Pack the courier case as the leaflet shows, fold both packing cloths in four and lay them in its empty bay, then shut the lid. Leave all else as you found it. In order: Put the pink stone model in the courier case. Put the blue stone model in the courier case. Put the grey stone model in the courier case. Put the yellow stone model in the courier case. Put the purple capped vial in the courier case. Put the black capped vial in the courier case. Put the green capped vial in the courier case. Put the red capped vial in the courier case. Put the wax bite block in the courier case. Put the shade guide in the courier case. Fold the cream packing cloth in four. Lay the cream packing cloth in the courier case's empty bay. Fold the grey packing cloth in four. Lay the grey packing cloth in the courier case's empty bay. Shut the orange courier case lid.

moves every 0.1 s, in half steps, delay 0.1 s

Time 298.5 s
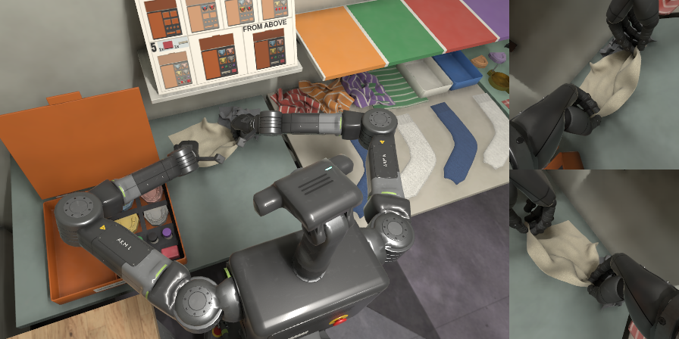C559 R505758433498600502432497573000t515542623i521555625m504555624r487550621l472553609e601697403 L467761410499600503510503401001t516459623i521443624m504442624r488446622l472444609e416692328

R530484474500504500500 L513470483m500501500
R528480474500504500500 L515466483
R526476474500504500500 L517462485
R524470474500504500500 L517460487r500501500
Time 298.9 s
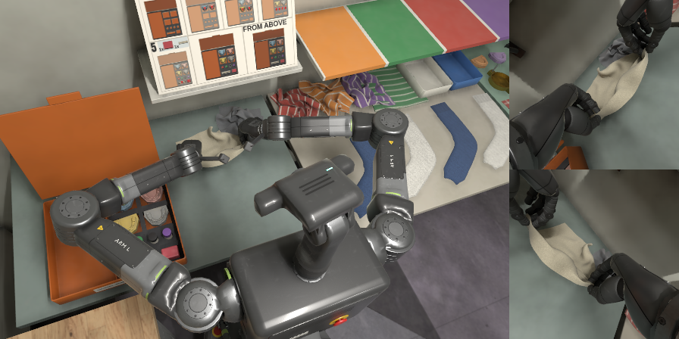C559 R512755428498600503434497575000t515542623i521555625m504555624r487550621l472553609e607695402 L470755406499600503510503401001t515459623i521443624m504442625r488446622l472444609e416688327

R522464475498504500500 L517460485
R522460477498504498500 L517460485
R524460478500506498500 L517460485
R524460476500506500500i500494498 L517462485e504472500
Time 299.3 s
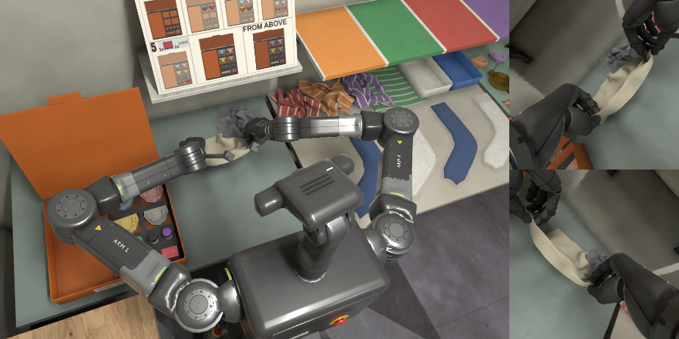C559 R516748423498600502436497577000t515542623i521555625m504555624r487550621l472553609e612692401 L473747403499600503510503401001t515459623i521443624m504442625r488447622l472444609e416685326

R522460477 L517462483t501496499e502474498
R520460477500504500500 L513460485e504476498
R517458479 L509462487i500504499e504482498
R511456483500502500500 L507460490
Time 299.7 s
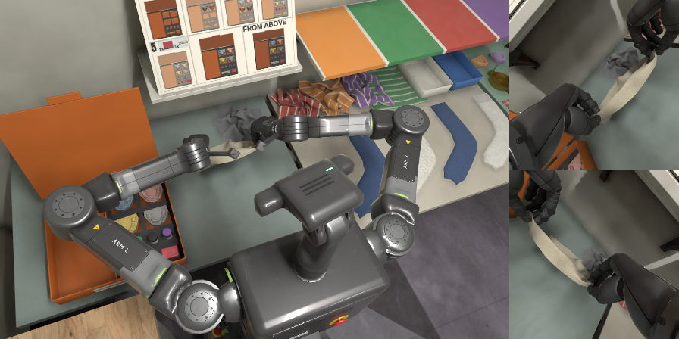C559 R521740418498600503439497579000t515541623i521555625m504555624r487550621l472553609e616688399 L477739400499600503510503401001t515458623i521443624m504442625r488447622l472444609e416679326

R507456486498502500500 L505460490t501495498m500502499
R503454488 L505458492l501501500
R503452490500502498500 L504458494
R505456490 L502460494m500502500
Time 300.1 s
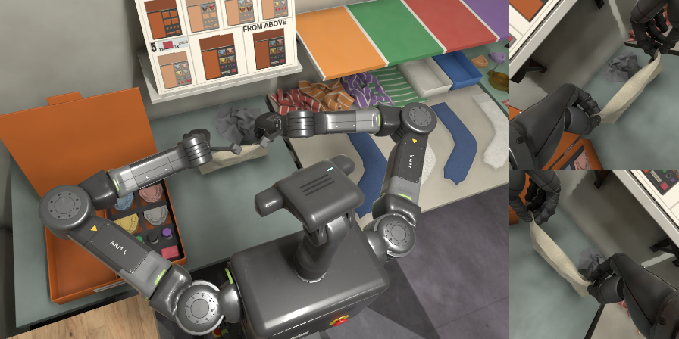C559 R523731415498600502440497580000t515541623i521555625m504555624r487550621l472553609e618683398 L478731399499600503510503401001t515459623i522443625m504443624r488447622l472444609e417676324

R505460490 L502462494
R502474494 L502476494
hold
Li499504499
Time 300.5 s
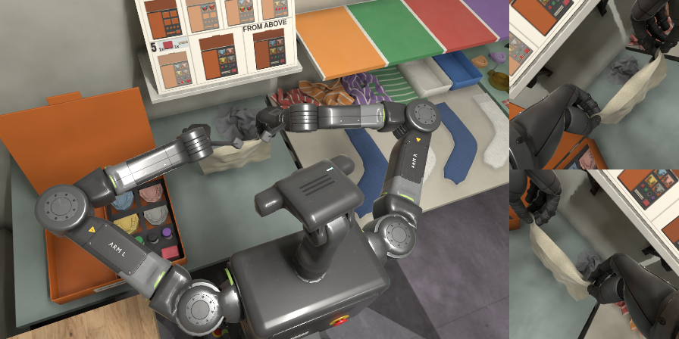C559 R523723414498600502441497580000t515541623i521555625m504555624r487550621l472553609e618680398 L478724398499600503510503401000t515459623i522443625m504443625r488447622l473445609e417673324

hold
hold
Lr500501500
hold
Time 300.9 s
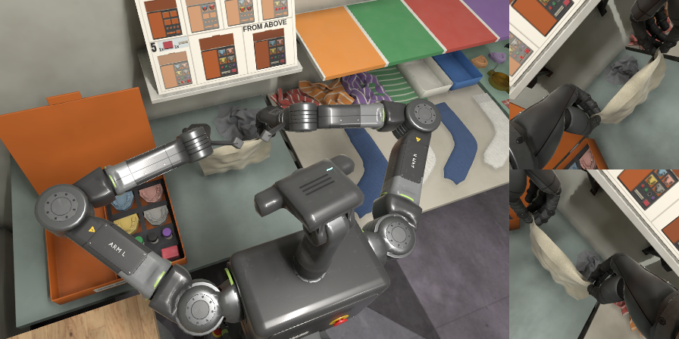C559 R523723414499600502441497580000t515541623i521555625m504555624r487550621l472553609e618680398 L478724398499600503510503401000t515459623i521443625m504443625r488447622l473445609e417673324

R500498496
hold
R500498498
hold
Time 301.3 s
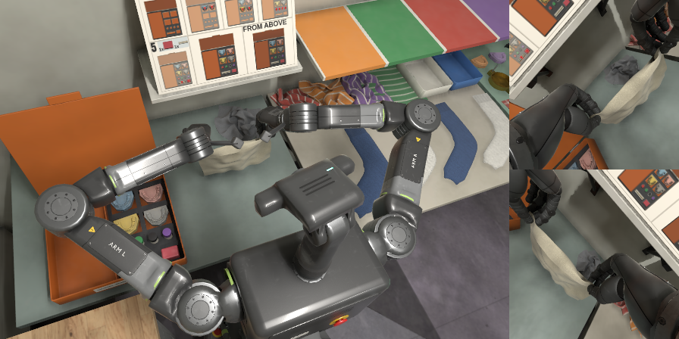C559 R523723414499600502441497580000t515541623i521555625m504555624r487550621l472553609e618680398 L478724398499600503510503401000t515459623i521443625m504443625r488448622l473445609e417673324

hold
hold
hold
hold
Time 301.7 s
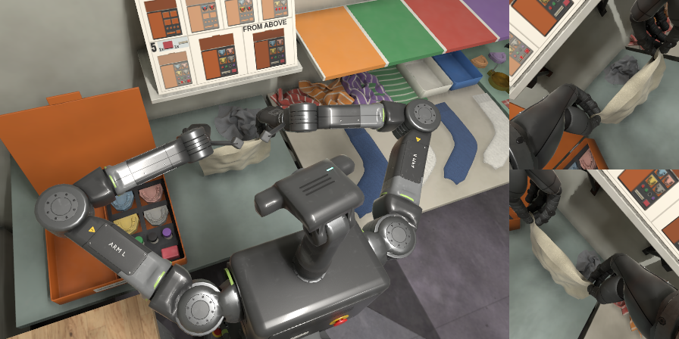C559 R523723414499600502441497580000t515541623i521555625m504555624r487550621l472553609e618680398 L478724398499600503510503401000t515459623i521443625m504443625r488448622l473445609e417673324

hold
hold
hold
R505510486 L503508486
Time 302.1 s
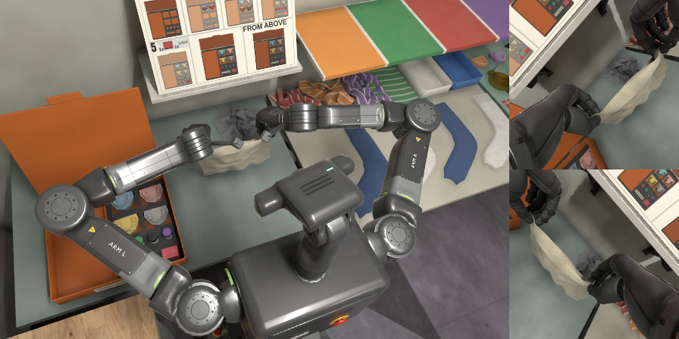C559 R523723414499600502441497580000t515541623i521555625m504555624r487550621l472553609e618680398 L478724398499600503510503401000t515459623i521443625m504443625r488448622l473445609e417673324

R510522475498502500500 L508520474498500500500e496504496
R512528467 L510526467e496506496
R514526469498500498500 L510524469498500500500e496504496
R514526469 L510526469496500500500
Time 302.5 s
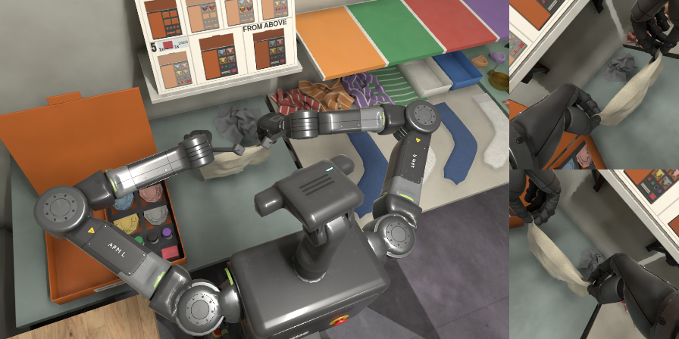C559 R525727410499600501441498581000t515541623i521555625m504555624r487550621l472553609e619681398 L480728394499600502510502401000t515459623i521443625m504443625r488448622l473445609e416673323

R514526469496500498500 L510526469496500500500
R514528471496500498500 L510528469496500500500
R512528473496500498500 L512528471496500500500
R512528473496500498500m500499500l501499500 L512528471494500500500
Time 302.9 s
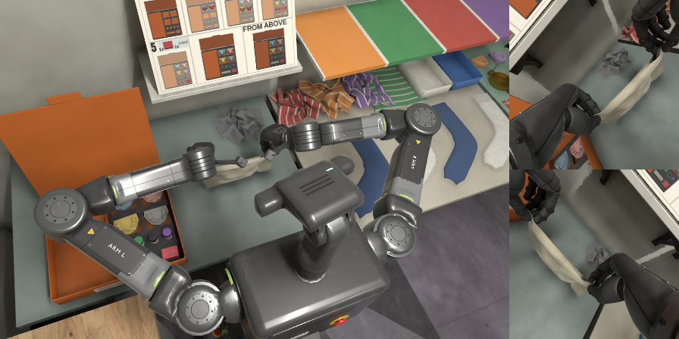C559 R528733403500600499441501581000t515542623i521555625m504554624r487550621l472553609e620684398 L482734387500600499510500400000t515459623i521443625m504443625r488448622l473445609e415675322

R512528471496500496500 L510528471494500500500
R510528473496500496500 L508528472494500500500
R508526474496500498500 L508528474496500500500
R508528474496500498500 L508530474496500500500
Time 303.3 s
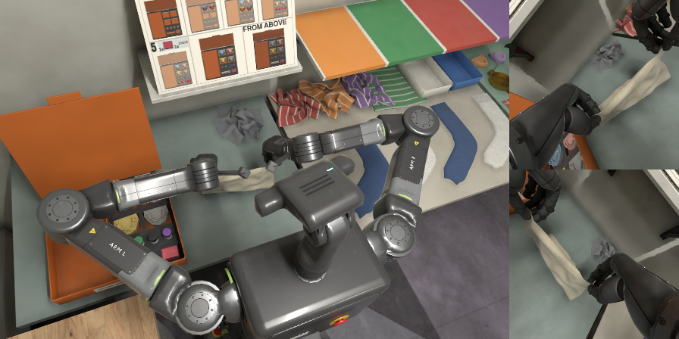C559 R530740398503600497441504581000t514542623i521555625m504554624r487550621l473552609e621687398 L484740381500600495510496401000t515459623i521443625m504443625r488448622l473445609e415678323

R510528473494500496500 L510530475494500500500
R510528473 L510528475494500500500e502506506
R510528473496500498500 L510530473494500500500
R510528475494500498500 L508530474494500500500
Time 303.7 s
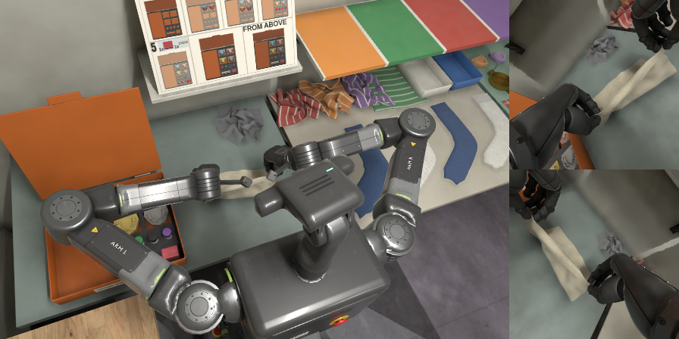C559 R532746393505600493441508581000t514542623i521555625m504554624r487550621l473552609e620690398 L486747376500600492510492401000t515459623i521443625m504443625r488448622l473445609e415681324

R507528478494500496500 L507528478494500500500
R505528482494500496500 L505526480494500500500
R505526484496500496500 L505524482494500500500
R505516490498500498500 L505514488
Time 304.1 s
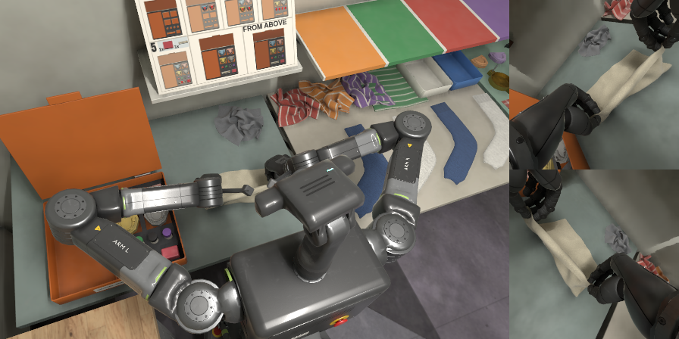C559 R534752388507599489442513580000t514542623i521555625m504554624r487550621l473552609e619693399 L487753372501599487510487401000t515459623i521443625m504443625r488448622l473445609e416684326

R502504494
hold
L500498498
R500498500 L498498500
R497494510 L495496512
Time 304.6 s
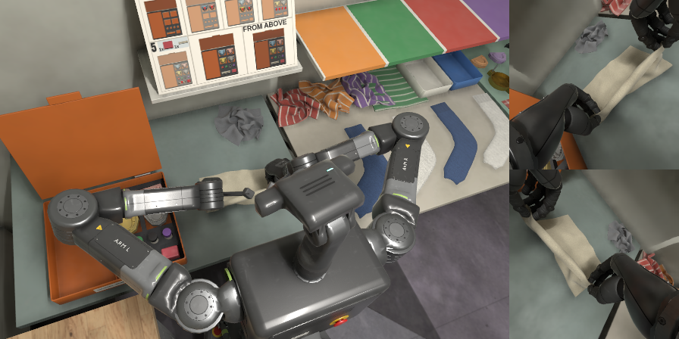C559 R534755387508599488442514580000t514542623i521555625m504554624r487550621l473552609e619694399 L488755370501599486510486402000t515459623i521443625m504443625r488448622l473445609e416686326

R493492522 L492494526
R492490530500502500500 L490494531
R490492531e498488502 L490496531
R490494529 L490496529
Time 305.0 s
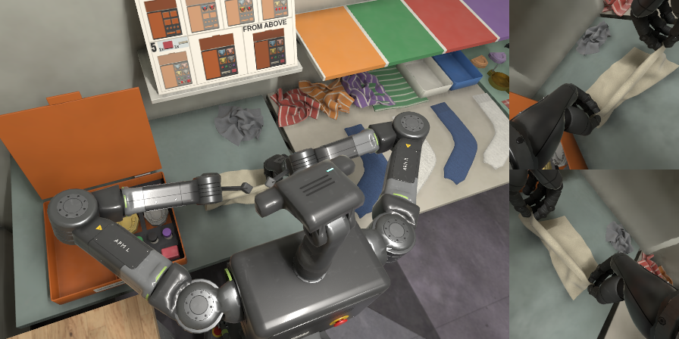C559 R533754391508599488442515580000t514542623i521555625m504554624r487550621l473552609e619694399 L486755375501599486510486402000t515459623i521443625m504443625r488448622l473445609e416685326

R490498527500502500500 L490496529e504492504
R492506526 L490502529500500500500
R492514524498502500500 L490508531498500500500
R492520524498502498500 L490514529
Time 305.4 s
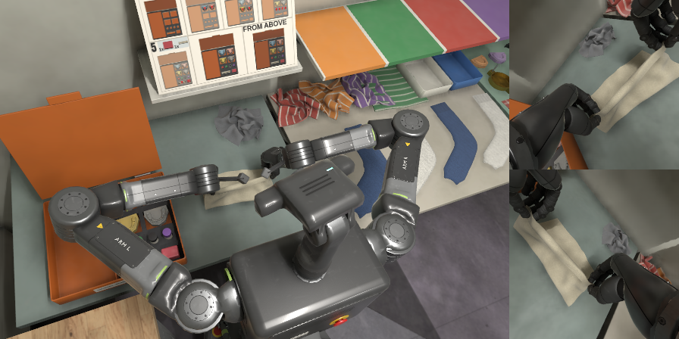C559 R531754397508599488443515581000t514542623i521555625m504554624r487550621l473552609e618692399 L484755382501599486510486402000t515459623i521443625m504443625r488448622l473445609e417684327

R492518524 L492516530498500500500
R492516524498500498500 L492516526
R493514522 L492514526498500500500
R495516520498502500500 L492516524
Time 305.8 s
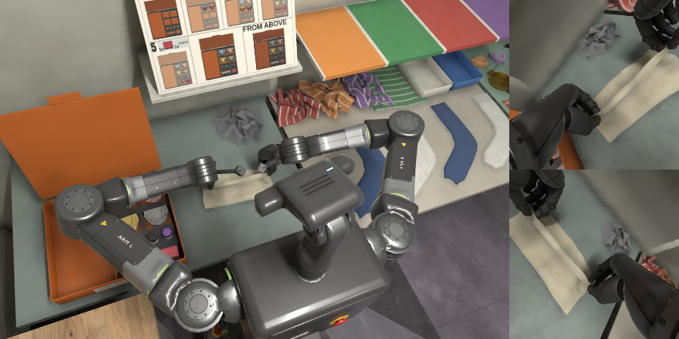C559 R529758403510599486444517581000t514542623i521555625m504554624r487550621l473552609e616694400 L482758388501599483510483402000t515459623i521443625m504443625r488448622l473445609e418687330

R495518518 L492516524
R495518514 L493516520500500500500
R495516512502502500500 L495518516
R497516512 L495520512
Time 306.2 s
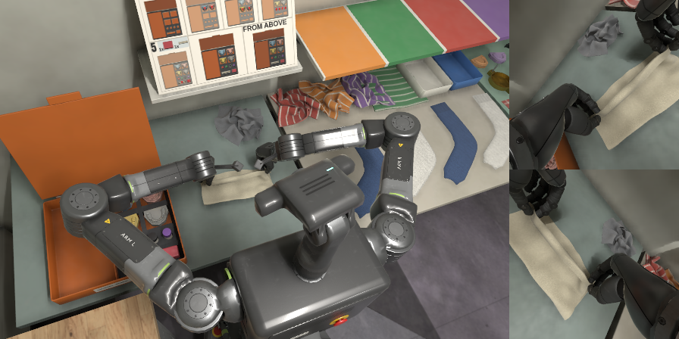C559 R528762407510598485445518581000t514542623i521555625m504554624r487550621l473552609e614696400 L480762393501598482510482402000t515459623i521443625m504443625r488448622l473445609e419689332

R497518512 L495520512
R497518510 L495520514e505506508
R495516510500502500500 L495520512
R498510506 L497510508
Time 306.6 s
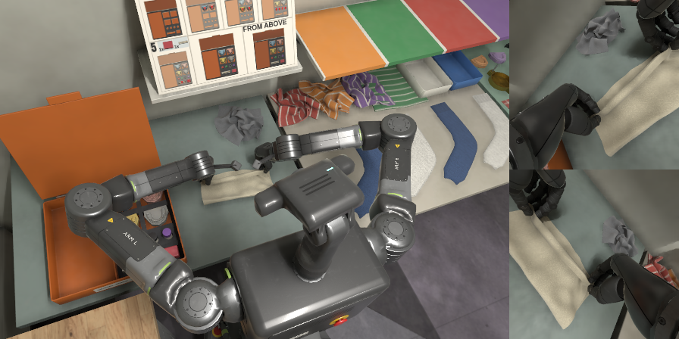C559 R527766409510598485445518582000t514542623i521555625m504554624r487550621l473552609e613699400 L479767396501598482510482402000t515459623i521443625m504443625r488448622l473445609e420691333

hold
hold
hold
Rt501504498i499496498m500501500r500501500l499502500 Lt501497499i500502499m500500499r500498500l499498500
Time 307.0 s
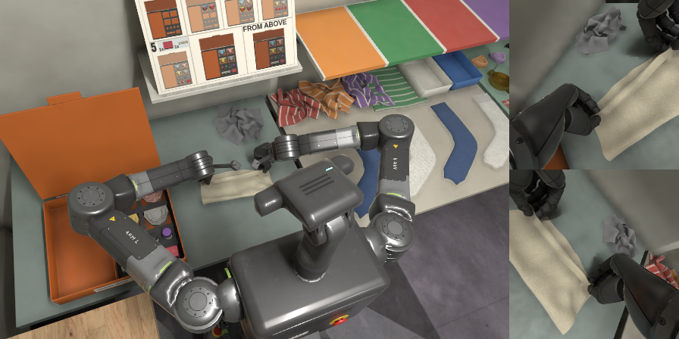C559 R526768410510598485446518582000t514542623i521555625m504554624r487550621l473552609e613700401 L479769398501598482510482402000t515459623i521443625m504443625r488448622l473445609e421692334

Rt501495500i500504500m500508501r500510501l498510501 L500496500t500506501i500495500m500494500r499491500l499493500
Rt501484501i500513500m500515501r500515501l499517501 Lt500515502i500488501m500488501r500483500l500489500
R500496498t501481501i500516500m500516501r500516500l500519500 L500496500t500518502i500486501m500487501r500487500l500487500
Rt500485501 Lr500490500
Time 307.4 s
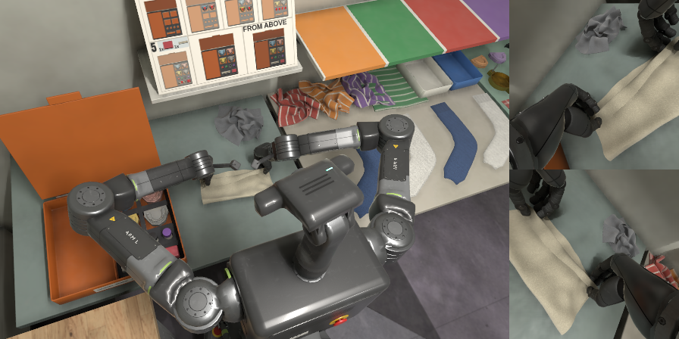C559 R526768410510598485446518582015t515533624i521562625m504564625r487561622l471564610e613700401 L479768398501598482510482402016t515467624i521436625m504435625r487436622l472437609e421692334

Rr500508499l501507499 Lr500494500l500491500
Rr500505500 Lm500498500r500496500
hold
hold
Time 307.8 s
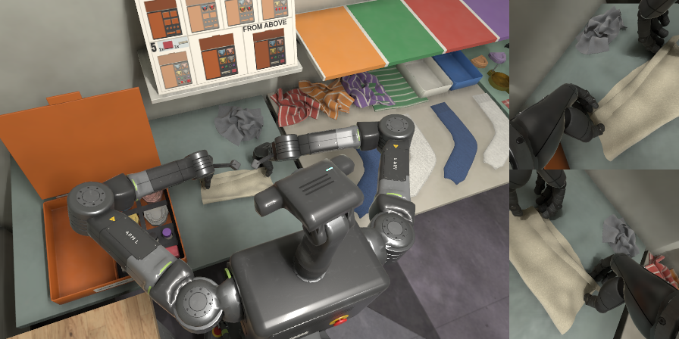C559 R526768410510598485446518582034t515522624i521571625m504572625r487571622l472574609e613699401 L479768398501598482510482402033t515477625i521429626m504429625r488428622l472427610e421692334

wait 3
R500496500 L500496500
L498496500
hold
R500498500
L500496498
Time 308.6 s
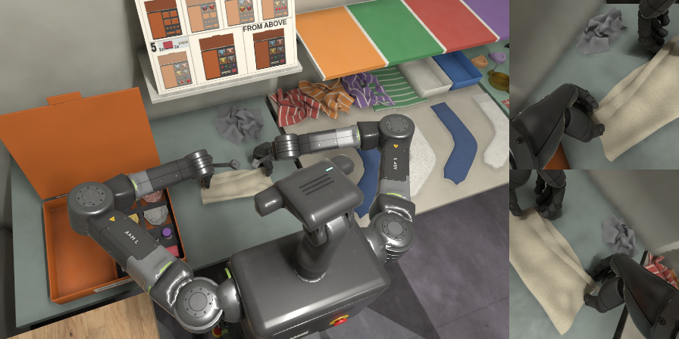C559 R526767411510598485446518582034t515522624i521571625m504572625r487571622l472574609e613699401 L478768398501598482510482402034t515477625i521429626m504428625r488428622l472426609e421692334

hold
hold
hold
R500500500 Lt500504500i500496500m500496500r500496500l500496500
R500502504 Lt500510500i500490500m500491500r500490500l500491500
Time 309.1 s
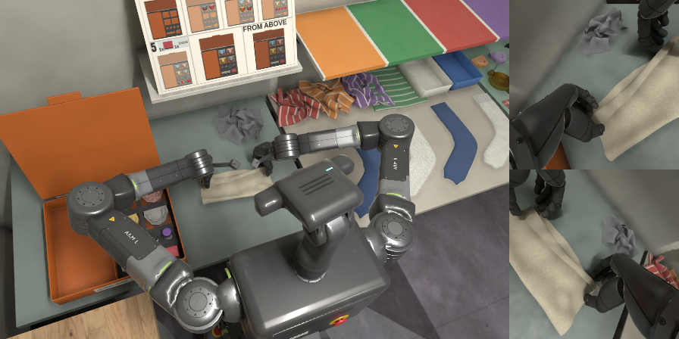C559 R526767411510598485446518582034t515522624i521571625m504572625r487571622l472574609e613699401 L478768398501598482510482402034t515477625i521429626m504428625r488428622l472426609e421691334

R498504504 L500496500t500514500i500487500m500487500r500487500l500487500
R498504504
R498504504
R498504504 L502496498
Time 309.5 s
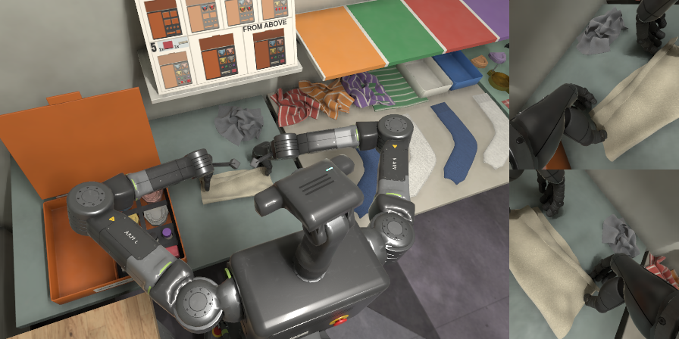C559 R526769412510598485446518582034t515522624i521571625m504572625r487571622l472574609e612700401 L478768398501598482510482402059t515490625i521416626m504416626r487415622l472413610e421691334

Lr500499500
hold
hold
hold
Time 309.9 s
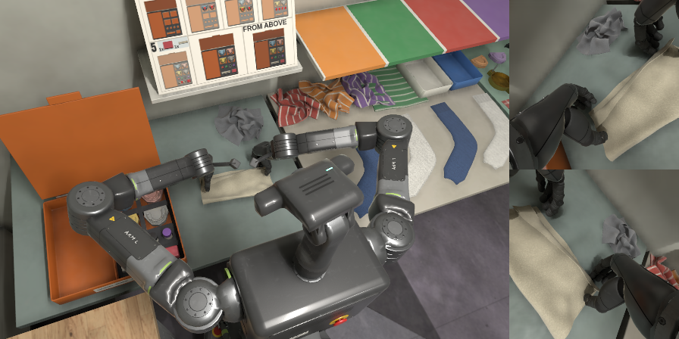C559 R525769413510598485446518582034t515522624i521571625m504572625r487571622l472574609e612700401 L478767398501598482510482402061t515492625i521415626m504415625r487414622l472413610e421691334

hold
hold
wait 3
Rt500505500i500496500m500495500r500495500l500495500
Ri500490500m500490500
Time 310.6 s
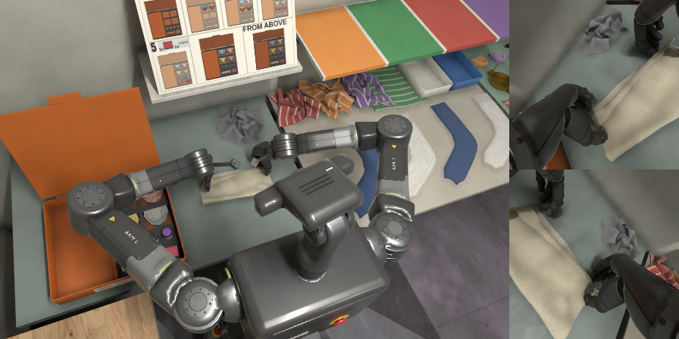C559 R525769413510598485446518582034t515522624i521571625m504572625r487571622l472574609e612700401 L478767398501598482510482402062t515492625i521415626m504415625r487414622l472413610e421691334

Rt500505500m500495500r500495500l500495500
Rt500504500i500496500m500495500r500495500l500495500
Rt500504500i500498500m500497500r500495500l500495500
Rt500504500
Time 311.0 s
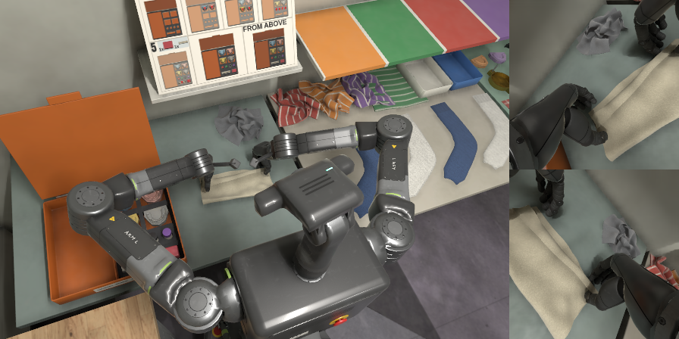C559 R525769413510598485446518582021t515528624i521562625m504564625r487566622l472568609e612700401 L478767398501598482510482402062t515492625i521415626m504415625r487414622l472413610e421691334

Rt500501500i500499500m500499500r500496500l500496500
Rt500505499i500497499m500498499r500494500l500494500
Rt500509498i500494499m500497499r500494500l500494500
hold
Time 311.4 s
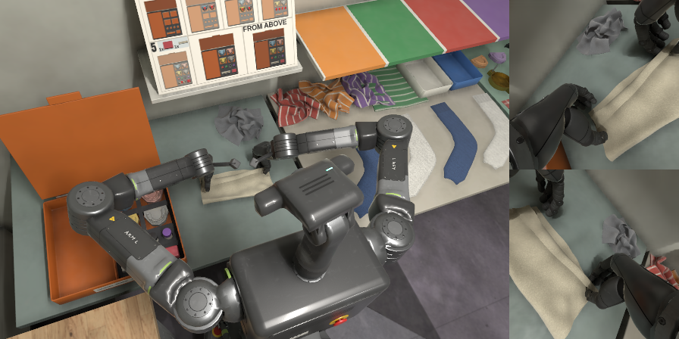C559 R525769413510598485446518582015t515531624i521561625m504561625r487560622l472562609e612700401 L478767398501598482510482402062t515492625i521415626m504415625r487414622l472413610e421691334

Rt500506498i500496499
Rm500498500r500498500l501498500
Rt500499500
Rt500497501i500501501l500498500
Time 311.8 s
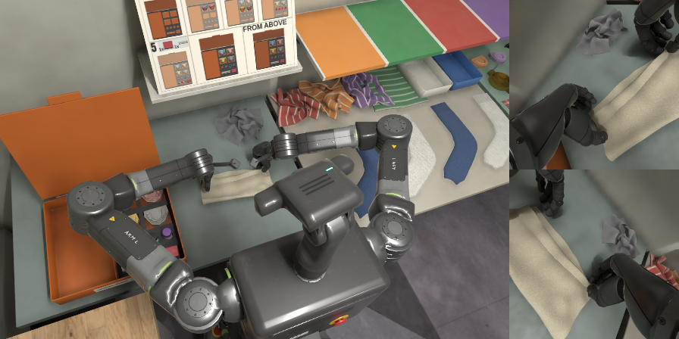C559 R525769413510598485446518582002t515539622i521556624m504558624r487555622l472557609e612700401 L478767398501598482510482402062t515492625i521415626m504415625r487414622l472413610e421691334

Rt500496501i500502501m500501500
Rt500496501r500499500
Rt500500501i500499500m501500500l500499500
Rt501506499i500497499m500498500
Ri500496499
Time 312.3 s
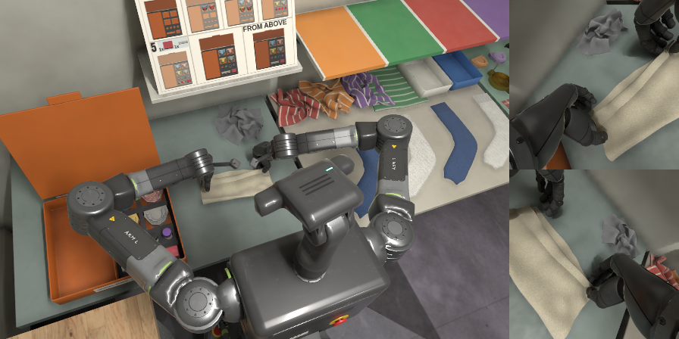C559 R525769413510598485446518582008t515535623i521557625m504558624r487554622l472556609e612700401 L478767398501598482510482402062t515492625i521415626m504415625r487414622l472413610e421691334

Rt500506498m500498500r500499500
Rt500504499i500497500m500498500l500499500
hold
Rr500499500
Rt500505499i500496499m500498500r500498500l500498500
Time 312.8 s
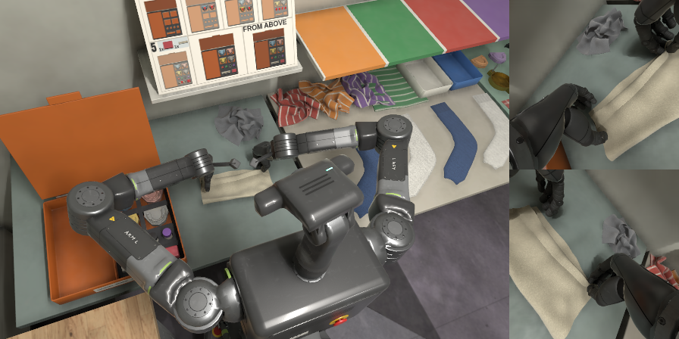C559 R525769413510598485446518582000t516540623i521555625m504556625r487553622l472554609e612700401 L478767398501598482510482402062t515492625i521415626m504415625r487414622l472413610e421691334

L500498500t500498500i500501500m500502500r500502500l500502500
Rm500497499 L500498502506500500500t500497500m500501500
Rt500506498i499495498r500498500l501499500 L500496504510500501500t500501500i500500499r500501500l501500500
L500496504512500501500t500500499m500501500r500501500l500500499
Rl500499500 L500498504512500501500t500495500i500503500m500502500
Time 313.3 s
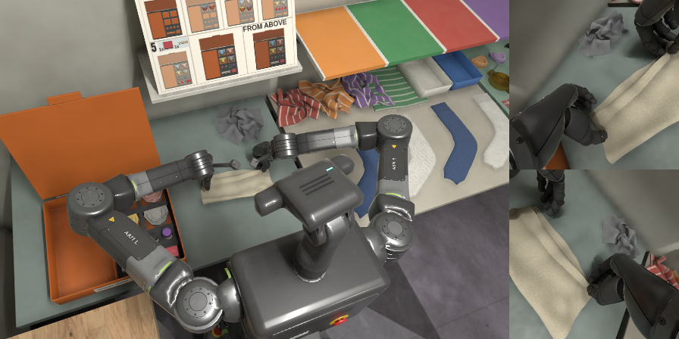C559 R525769413510598485446518582000t516540623i521555625m504555625r487551622l472552609e612700401 L478767399501599486510486402059t515490625i521416625m504416625r487416622l472414610e420692334

L500498504514500501500t500499500i500501501m500501500
L498498504514500501500
L498498504512500501500i500499500m500499500
L500498504512500501500t500501500
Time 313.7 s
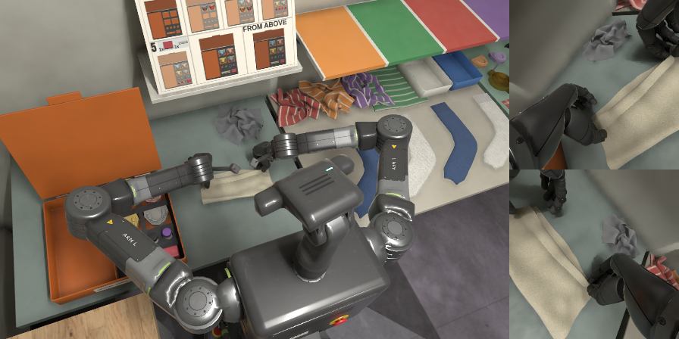C559 R525769413510598485446518582000t515540623i521555625m504555625r487549622l472552609e612700401 L478767401500600495510495401057t515489625i521417626m504417626r488416622l472414609e419694332

L500498504512500501500
L500500502512500501500
L502500502512500501500
L502500504510500501500
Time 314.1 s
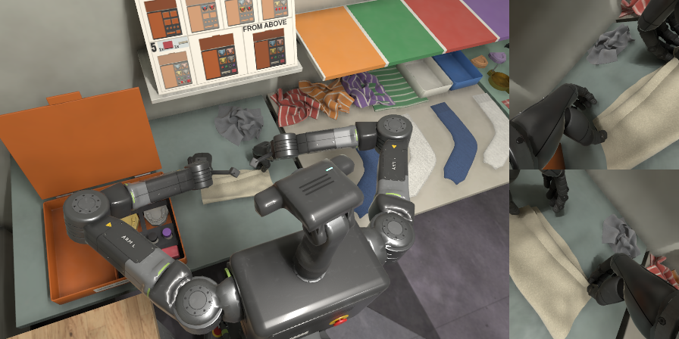C559 R525769413510598485446518582000t515540623i521555625m504555625r487549622l472552609e612700401 L478767402499600504510504401058t515490625i521417625m504417626r488416622l472414609e418696331

L500502502e502500502
L498506500
L500506500
L502508500
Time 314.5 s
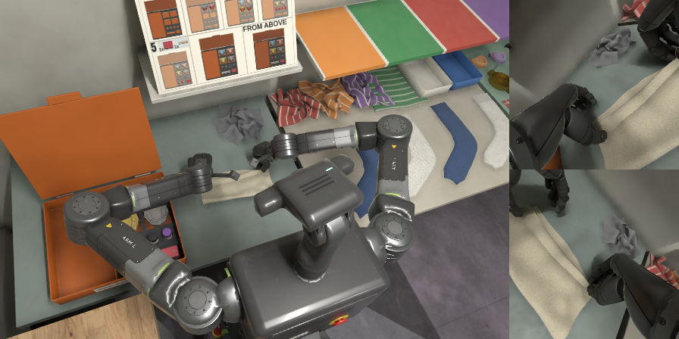C559 R525769413510598485446518582000t515540623i521555625m504555625r487549622l472552609e612700401 L478768403499600508510508401058t515490625i521417625m504417626r488416622l472414609e418697330

L502506500
L500504498
hold
hold
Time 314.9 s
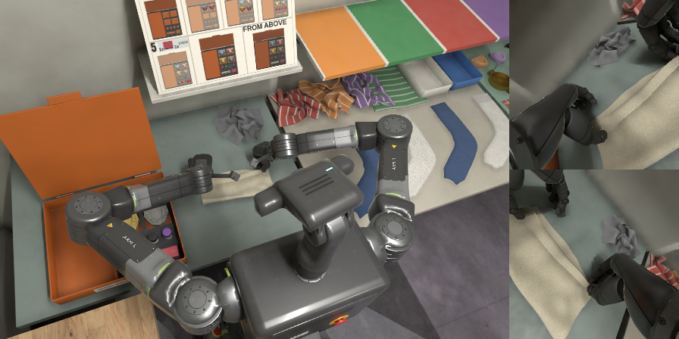C559 R525769413510598485446518582000t515540623i521555625m504555625r487549622l472552609e612700401 L478770403499600508510508401058t515490625i521417625m504417626r488416622l472414609e418698331

Lt500499500i500501500m500501500r500501500l500503501
Lt500496500i500505500m500505500r500505500l500507501
hold
Lt500496500i500505500m500505500r500505500
Lt500496500i500503500m500503500r500503500
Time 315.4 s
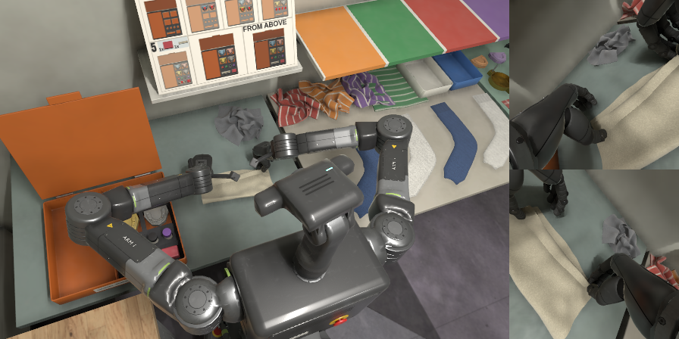C559 R525769413510598485446518582000t515540623i521555625m504555625r487549622l472552609e612700401 L478770403499600508510508401052t515487625i521420625m504420626r488420622l472420610e418698331

Lt500498500i500501500m500501500r500505500l500503500
Lt500500499i500501500m500501500r500503500l501500500
Lt500499500i500501500m500501500l500502500
Lt500494499i500504499m500503499r500504500l500504500
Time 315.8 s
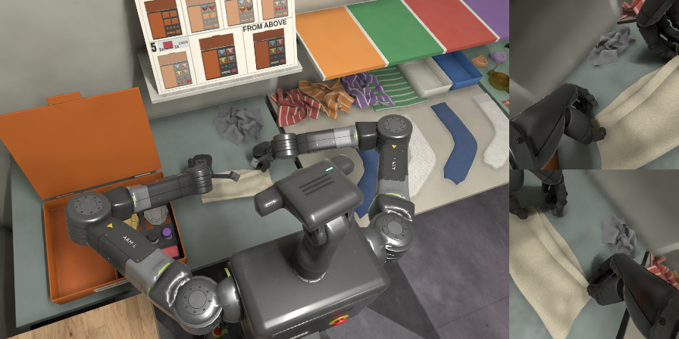C559 R525769413510598485446518582000t515540623i521555625m504555625r487549622l472552609e612700401 L478770403499600508510508401047t515485624i521423625m504423626r488425622l472422610e418698331

Lt500499500i500501500m500501500r500499500l500499500
Lt500499500r500498500
hold
hold
